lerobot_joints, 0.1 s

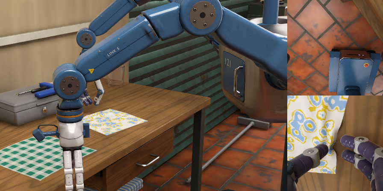R joints 138 32 87 -27 -53 42, 541 -407 54, -7 6 -100, 69 -72 -9, 17, tips 0 -18 145, 12 16 147, -12 17 147. L joints 125 0 66 0 -58 90, 660 225 70, 0 0 -100, 0 -100 0, 126, tips 0 75 145, 12 -74 147, -12 -74 147. Torso joints 616. Camera 717 1200 567, -21 -93 -29, -98 22 1
{"right_j1.pos": 138.0, "right_j2.pos": 32.1, "right_j3.pos": 87.1, "right_j4.pos": -26.7, "right_j5.pos": -53.3, "right_j6.pos": 41.7, "right_grip.pos": 14, "right_thumb_x.pos": 0.0, "right_thumb_y.pos": -18.1, "right_thumb_z.pos": 144.7, "right_index_x.pos": 11.5, "right_index_y.pos": 15.7, "right_index_z.pos": 146.8, "right_middle_x.pos": -11.5, "right_middle_y.pos": 16.7, "right_middle_z.pos": 146.7, "left_j1.pos": 124.7, "left_j2.pos": 0.0, "left_j3.pos": 66.1, "left_j4.pos": 0.0, "left_j5.pos": -57.5, "left_j6.pos": 90.1, "left_grip.pos": 100, "left_thumb_x.pos": 0.0, "left_thumb_y.pos": 75.2, "left_thumb_z.pos": 145.4, "left_index_x.pos": 11.5, "left_index_y.pos": -74.1, "left_index_z.pos": 146.5, "left_middle_x.pos": -11.5, "left_middle_y.pos": -74.1, "left_middle_z.pos": 146.5, "t1.pos": 615.5}

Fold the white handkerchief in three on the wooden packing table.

{"right_j1.pos": 139.8, "right_j2.pos": 33.2, "right_j3.pos": 92.0, "right_j4.pos": -32.1, "right_j5.pos": -48.4, "right_j6.pos": 52.1, "right_grip.pos": 14, "right_thumb_x.pos": 0.0, "right_thumb_y.pos": -17.7, "right_thumb_z.pos": 144.7, "right_index_x.pos": 11.5, "right_index_y.pos": 16.4, "right_index_z.pos": 146.9, "right_middle_x.pos": -11.5, "right_middle_y.pos": 17.9, "right_middle_z.pos": 146.7, "left_j1.pos": 124.6, "left_j2.pos": 0.0, "left_j3.pos": 66.0, "left_j4.pos": 0.0, "left_j5.pos": -57.5, "left_j6.pos": 90.1, "left_grip.pos": 100, "left_thumb_x.pos": 0.0, "left_thumb_y.pos": 75.2, "left_thumb_z.pos": 145.4, "left_index_x.pos": 11.5, "left_index_y.pos": -74.1, "left_index_z.pos": 146.5, "left_middle_x.pos": -11.5, "left_middle_y.pos": -74.1, "left_middle_z.pos": 146.5, "t1.pos": 615.5}
